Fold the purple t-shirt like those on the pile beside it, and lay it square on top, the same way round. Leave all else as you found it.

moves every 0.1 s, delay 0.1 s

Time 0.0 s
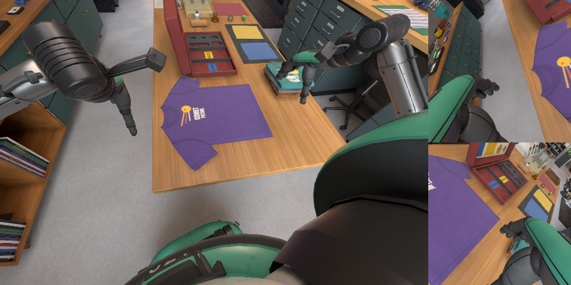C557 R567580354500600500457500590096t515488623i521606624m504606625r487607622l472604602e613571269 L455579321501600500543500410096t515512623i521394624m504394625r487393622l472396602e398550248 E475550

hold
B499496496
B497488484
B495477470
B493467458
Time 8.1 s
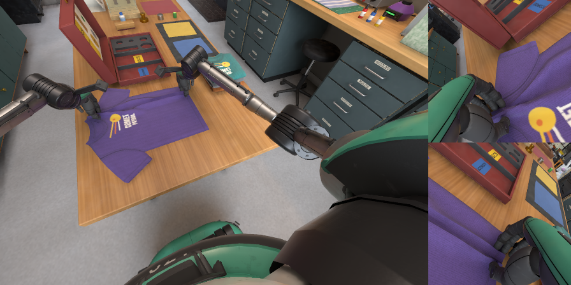C557 R476615386500600500458500591023t516531622i521568624m504570624r488568622l472570609e554575310 L405617352499600502542502409018t516465622i521433625m504430624r488431622l472429609e400558245 E475550

Rt500494502i500503501m500501501r500503500l500503500 Lt499509502i500497501m500499501r500497500l500498500
Rt500492502i500504501m500503501r500506500l501506500 Lt499511502i500495501m500497501r500494500l500494500
Rt499492501i500505501m500503501r500506500l501506500 Lt499511502i500495501
Rt499493501m500503501 Lt500510501i500495500
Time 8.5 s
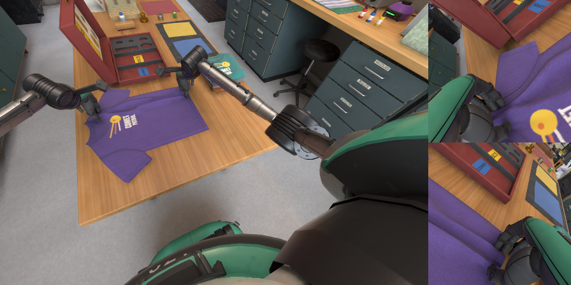C557 R476615386500600500458500591030t515525624i521570625m504570625r488570622l472573609e554575311 L405617352499600502542502409028t515473624i521430625m504428625r488429622l472427609e400558245 E475550

Ri500504501m500503501 Lt500508501
Rt500496500 Lt500507501i501497500
Rt500501500i500500501m500500501r500498500l500499500 Lt500502501i501499501m500501501r500502500l500502500
Rt501506499i500497499m500499500r500494500l500494500 Lt500497500i500501500m500501500r500505500l500505500
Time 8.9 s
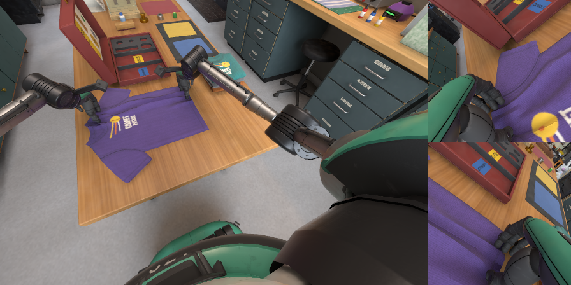C557 R476615386500600500458500591038t515520625i521573626m504572625r488573622l473575609e554575311 L405617352500600502542502409037t515479624i521426625m504427625r488427622l472425609e400558245 E475550

Rt501513498i500494499m500497499r500494500 Lt501486497i499507499m500503499
Rt501518496i500491498m500495499l500495500 Lt502476494i499512497m500506498r500504500
Rt501515496m500496499r500498500 Lt502475492i500513497m500507498l500502500
Rt501517495i500490498m500494499r500497500l500497500 Lt502479492i500512497m500508498r500503500l500503500
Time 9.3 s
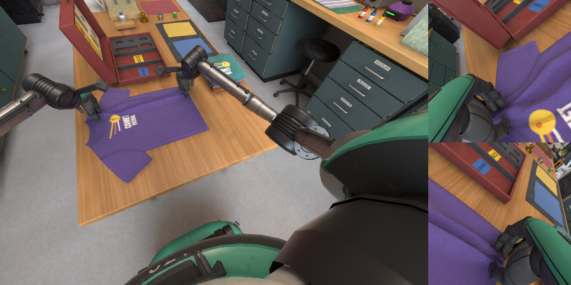C557 R476615386500600500458500591018t516534622i521566624m504568624r488567622l473569609e554575310 L405617352500600501542501409014t516462621i520435624m504432624r488432622l472430609e400558245 E475550

Rt501508498i500494499r500497500l500497500 Lt501491497i500507499r500504500l500504500
Rt501507498i500494498m500496499r500496500l500496500 Lt500497500i500505499m500503500l500504500
Rt500502500i500496499m500497500r500496500l500496500 Lt500499500i500505499m500503500r500504500l500504500
Rt500505499i500494499m500497500 Lt500495499i500507499m500504500r500503500l500503500
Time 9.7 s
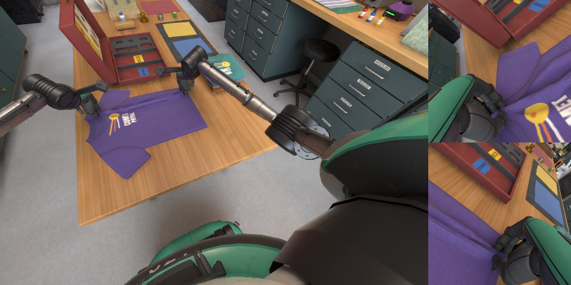C557 R476616386500600500458500591004t517543620i521561624m504563623r488563622l473565609e554575310 L405617352499600501542502409002t517455619i521438623m504436623r488436622l472434609e400558245 E475550

Rr500498500l500498500 Lt500495499r500503500l500503500
Rt501513495i499490497m500495499r500498500l500498500 Lt501488495i499510497m500506499r500502500
Rt501514494i499489497m500495499r500498500l500498500 Lt501486494i499512496m500507498r500503500l500503500
Rt502522489i499484494m500493498r500498500l500498500 Lt503479489i499516494m500509497
Rm500493498r500497500l500498500 Lt503478489i500517494
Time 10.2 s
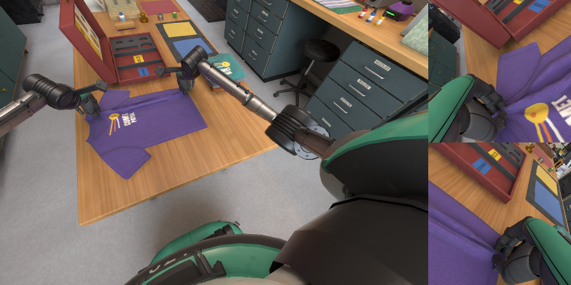C557 R476615386500600500458500591001t516544620i521560624m504560624r488559622l472561609e554575311 L405617352499600502542502409001t517455620i520439624m504439624r488440622l472438609e400558245 E475550

Rt504527484i499480491m501491496l500497500 Lt504474485i500520492m501510496r500502500l500502500
Rt504527484i499479491m501490496r500497500 Lt504473484i499522491m501511496
Rt504528483i500478491l500498500 L500502500t503472483r500502500l500502500
Rt505528483 Li499523491m500512495
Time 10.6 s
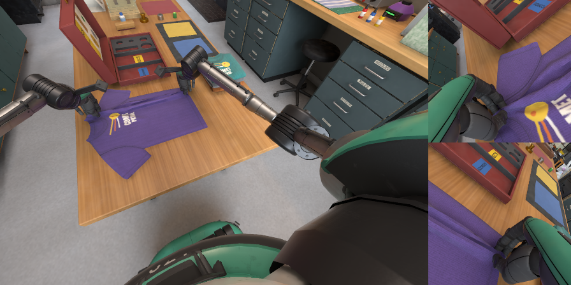C557 R476615386500600500458500591000t515546620i518560624m504559624r488556622l472558609e554575311 L405617352499600502542502409000t517453620i521438625m505440625r488443622l472441609e400558245 E475550

Rt505529482i501477490m500489496r500499500l500499500 Lr500502500l501501500
Ri497477490r500499500l500498500 Li501525490m500512495l501502500
R500502500t504529482r500498500 Lt502471482m500513495r500502500
Rt505529482i500476490m501490496
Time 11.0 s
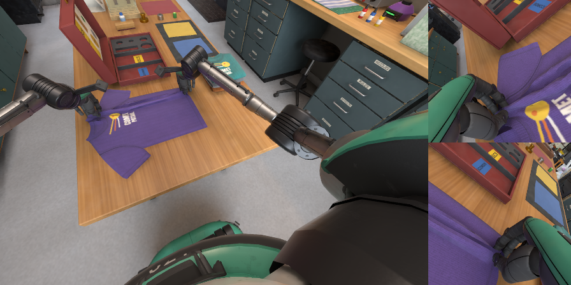C557 R476615386500600500458500591000t515547620i520560625m503557624r488555622l472557609e554575311 L405617352499600502542502409000t518453620i523439625m504441625r488445622l473442609e400558245 E475550

Ri501475489l500499500 Ll500501500
Rr500499500 Lt505470482i504525490r500501500
Rt504529482m502490495l500499500
Ri497475489
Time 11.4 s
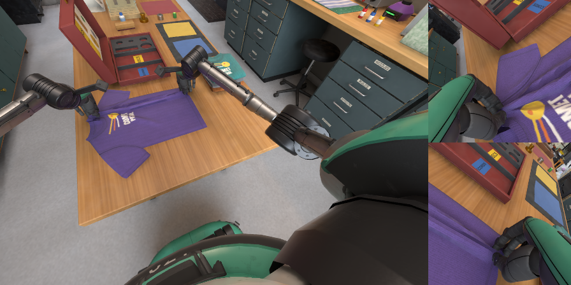C557 R476615386500600500458500591000t517547620i523560625m503556624r488553622l472555609e554575311 L405617352499600502542502409000t516453620i515438625m503442625r488446622l473444609e399558245 E475550

Lt505470481i504526489m501512494r500501500l500501500
Rt504530481r500499500
Rm500490495l500499500
Lm502512494l500501500
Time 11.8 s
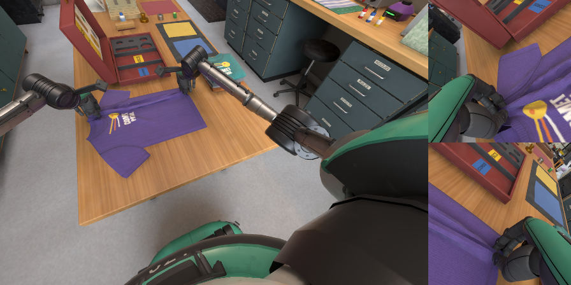C557 R476615386500600500458500591000t517548620i522560626m504556624r488552622l472555609e554575311 L405617352499600502542502409000t520453621i523438626m503443625r488447622l473445609e400558245 E475550

Ri498474488 Lm502511495
Lt501469480
hold
R500500501500500500500m502490495 L501501500r500501500
R500498501 L501498501
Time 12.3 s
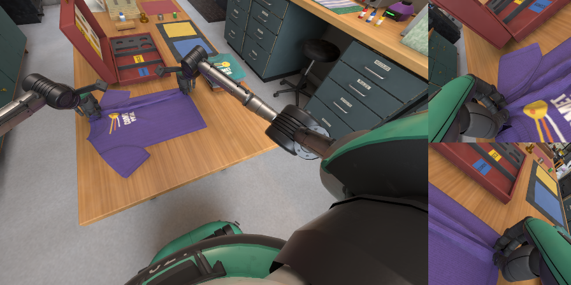C557 R476615386500600500458500591000t516548620i521560626m503556624r488552622l472554609e554575311 L405617352499600502542502409000t521453621i524438626m504444625r488447622l473446609e400558245 E475550

R501494501501500500500 L500494501500500500500i496527488
R500490500 L500490501501500500500
R500486500501500501500 L500486500m500511495
R500484500502500501500e504494503 L500484500501500500500
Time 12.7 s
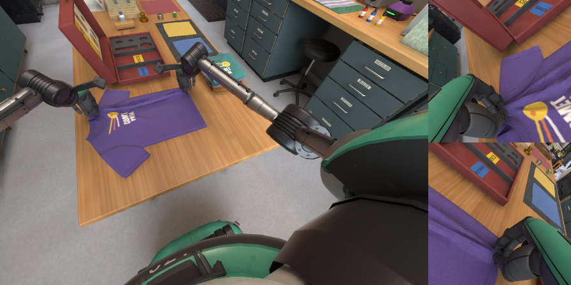C557 R476612386500600501458499591000t516548620i521560626m504556624r488552622l472554609e555575310 L405614352499600502542502409000t519452621i520438626m504445624r488448622l473446609e399558245 E475550

R500484500e503494504 L500484501501500501500
R499484501501500500500 L500484501i500528488l500501500
R499484501502500501500 L500484500502500501500
R499481501503500502500 L499481501503500501500t502469480
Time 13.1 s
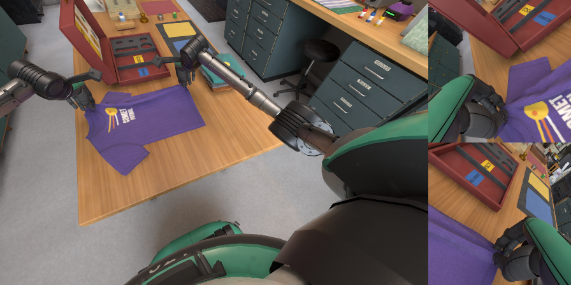C557 R476605386499600503458496591000t516548620i521560626m504556624r488552622l472554609e556573312 L405607352498600504542504409000t520453621i521438626m503446624r488448622l473446609e398556244 E475550

R500480501503500502500 L500479501503500501500r500501500
R500478502503500501500 L501477502503500501500
R500476503503500501500m501489495 L500476503503500502500
R500474504503500502500 L499475503503500502500
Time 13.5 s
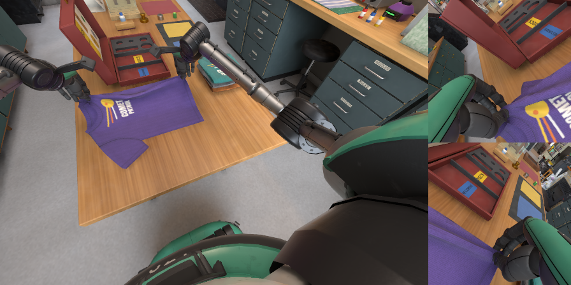C557 R476596387497600508458491590000t516548620i521560626m504556624r488552622l472554609e557572313 L405598353496600509542509410000t521452621i522438626m503447624r488449622l473447609e396553243 E475550

R500473504503500502500 L500474504503500501500e497489501
R500473504503500501500 L500473504503500501500
R499472504503500501500 L500472504503500501500
R499472504503500501500 L500473504502500501500
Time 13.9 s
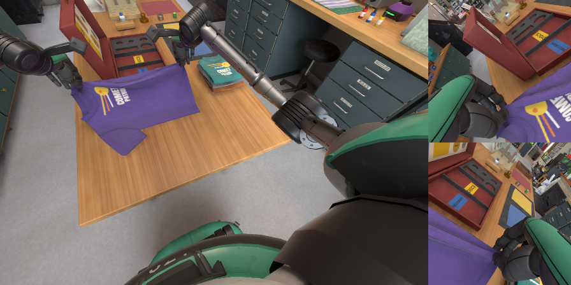C557 R476585389494599513459486590000t516548620i521560626m504556625r488552622l472554609e557569315 L405586355494599513542514410000t521452621i522438626m503447624r488449622l473447609e395549244 E475550

R499473505503500501500 L500473505502500501500
R500474505503500501500 L500474505503500501500
R500475505502500501500 L500475505503500502500
R499475505502500501500 L499475505503500502500
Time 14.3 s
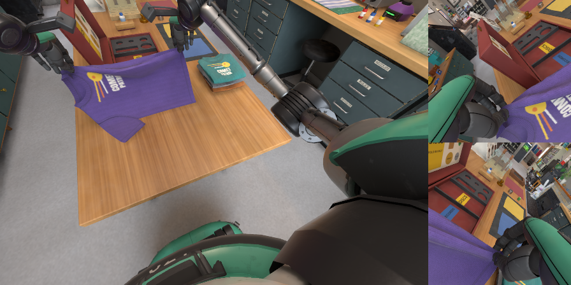C557 R476573391493598517459481589000t516548620i521560626m504556625r488552622l472554609e555565317 L405575357493598517541519411000t521452621i522438626m503447624r488449622l473447609e395546245 E475550

R499476505503500502500 L499477505503500501500t501469480i497529487
R499477506504500502500 L499477506503500501500e500489504
R499476508504500501500e499488506 L499476507503500502500
R499475509503500501500 L499474508503500502500
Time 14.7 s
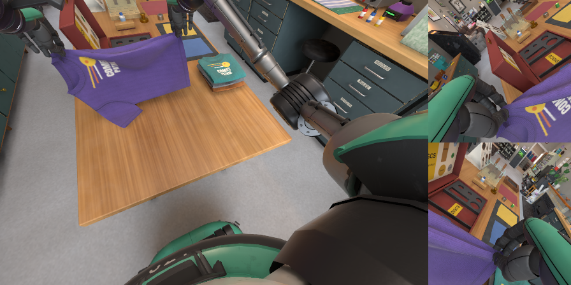C557 R475563394490597522459476588000t516548620i521560626m504556625r488552622l472554609e554561319 L404564360490597521541524412000t521452621i522438626m503447624r488449622l473447609e395542247 E475550

R499474509503500502500 L499474508504500501500
R499475509504500502500 L498475509504500501500
R498475509504500502500 L498475510504500502500
R498475509503500502500 L498475510503500502500
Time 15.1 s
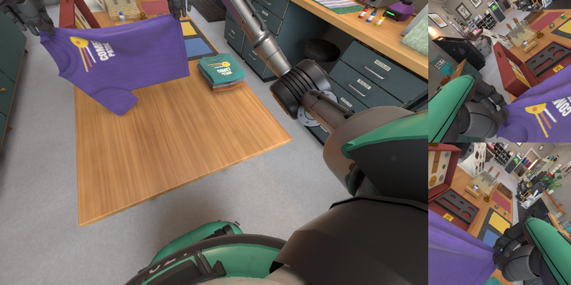C557 R475552398488596527460471587000t516548620i521560626m504556625r488552622l472554609e552556321 L403553364488596527540529413000t521452621i522438627m503447624r488449622l473447609e397538250 E475550

R498476510503500502500 L498476509503500502500
R499478510504500501500 L499478509504500502500
R499480508503500501500 L498480508
R498482507503500501500 L498482507503500501500
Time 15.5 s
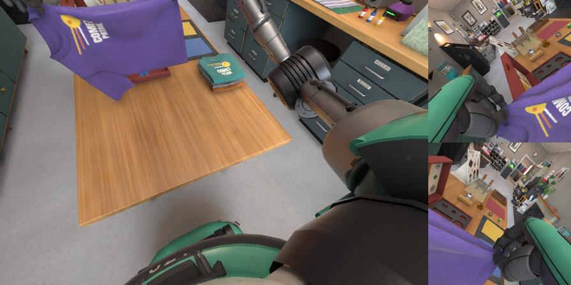C557 R474542403486594531460466585000t516548620i521560626m504556625r488552622l472554609e549550323 L402543369486594531539534415000t521452621i522437627m503447624r488449622l473447609e399534253 E475550

R498485507503500501500 L498485506
R499488505502500501500 L499488505502500501500
R500491503501500501500 L500492504
R500495502 L500495502
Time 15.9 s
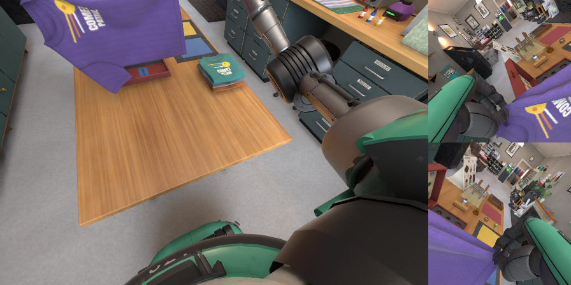C557 R473536405485593534461463584000t516548620i521560626m504556625r488552622l472554609e547547324 L402537371485593534539537416000t521452621i522437627m503448624r488449622l473447609e401531256 E475550

R500498501 L500497500501500500500
hold
hold
hold
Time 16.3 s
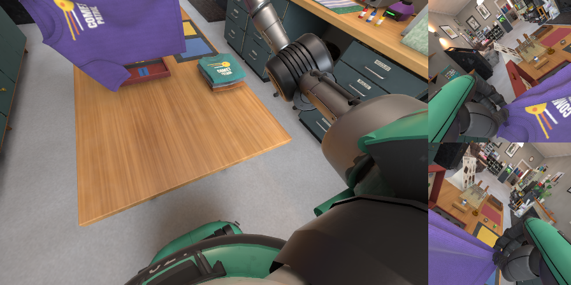C557 R473535406485593534461463584000t516548620i521560626m504556625r488552622l472554609e546546324 L401537372485593534539538416000t521452621i522437627m503448624r488449622l473447609e401531256 E475550

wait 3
L500499500
hold
R500502500 L500502500
R500505501 L500505501
R499510502 L499510502e500501501
R499514503 L499514503e499501499
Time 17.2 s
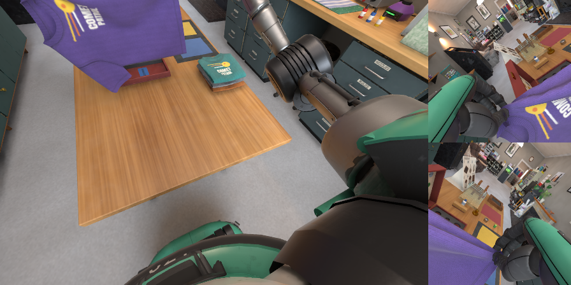C557 R473536406485593534461463584000t516548620i521560626m504556625r488552622l472554609e546546324 L401538372484593534539538416000t521452621i522437627m503448624r488449622l473447609e401531256 E475550

R499515503 L498515503e499505498
R499514502 L499515502
R500512499 L500512499
R502509495501500500500 L502509495
